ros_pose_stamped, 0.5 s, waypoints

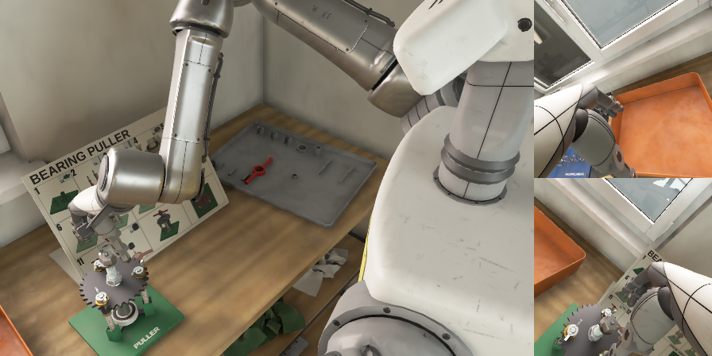R 593 14 239, 3 -3 -100, 98 -20 3, 83, tips 10 -3 135, 22 108 136, 4 86 133, -11 44 71. L 596 375 341, 0 0 -100, -99 -11 0, 104, tips 9 10 133, 25 -112 135, 6 -113 135, -11 -113 131. Base. Camera 88 408 854, 33 -70 -63, -91 -42 0
right_pose: {position: {x: 0.5935, y: 0.0141, z: 0.2386}, orientation: {x: 0.773, y: 0.634, z: 0.003, w: 0.019}}
right_gripper: {position: 0.0833}
right_thumb: {thumb_x: 0.0098, thumb_y: -0.0026, thumb_z: 0.1347}
right_index: {index_x: 0.0219, index_y: 0.1077, index_z: 0.1361}
right_middle: {middle_x: 0.0041, middle_y: 0.0860, middle_z: 0.1334}
right_ring: {ring_x: -0.0106, ring_y: 0.0436, ring_z: 0.0710}
left_pose: {position: {x: 0.5958, y: 0.3755, z: 0.3414}, orientation: {x: 0.745, y: -0.667, z: -0.003, w: 0.001}}
left_gripper: {position: 0.1037}
left_thumb: {thumb_x: 0.0088, thumb_y: 0.0099, thumb_z: 0.1331}
left_index: {index_x: 0.0249, index_y: -0.1125, index_z: 0.1349}
left_middle: {middle_x: 0.0065, middle_y: -0.1126, middle_z: 0.1353}
left_ring: {ring_x: -0.0114, ring_y: -0.1133, ring_z: 0.1313}
base: {forward: 0.0000, left: 0.0000, turn_left: 0.000}

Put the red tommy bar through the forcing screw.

right_gripper: {position: 0.1019}
right_thumb: {thumb_x: 0.0088, thumb_y: -0.0077, thumb_z: 0.1338}
right_index: {index_x: 0.0256, index_y: 0.1113, index_z: 0.1349}
right_middle: {middle_x: 0.0069, middle_y: 0.1090, middle_z: 0.1354}
right_ring: {ring_x: -0.0106, ring_y: 0.0432, ring_z: 0.0704}
left_pose: {position: {x: 0.5957, y: 0.3758, z: 0.3414}, orientation: {x: 0.745, y: -0.667, z: -0.003, w: 0.000}}
base: {forward: 0.0001, left: -0.0002, turn_left: 0.000}
